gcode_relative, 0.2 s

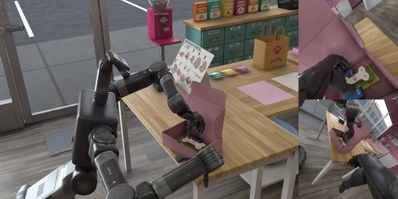R 467 -371 902, 6 17 -98, 34 92 18, 75, tips 15 2 126, 21 89 126, 4 94 125, -12 94 122, -28 96 107. L 519 -13 857, 0 0 -100, -85 -52 0, 60, tips 15 -9 125, 21 -84 126, 4 -84 126, -13 -85 121, -27 -87 109. Base. Camera 152 -1347 1738, 10 89 -45, 99 -14 -5

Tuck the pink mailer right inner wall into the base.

T1 G91 G1 X0.0 Y0.0 Z0.0 A0.0 B0.0 C0.0 S65.2
T1 M100 (index) 0.0 -1.0 -0.2
T1 M100 (middle) 0.0 -7.6 0.0
T1 M100 (ring) 0.0 -7.6 0.0
T1 M100 (little) -0.5 -7.0 1.3
T2 G91 G1 X-4.4 Y4.7 Z21.2 A0.0 B-0.1 C-2.0 S60.2
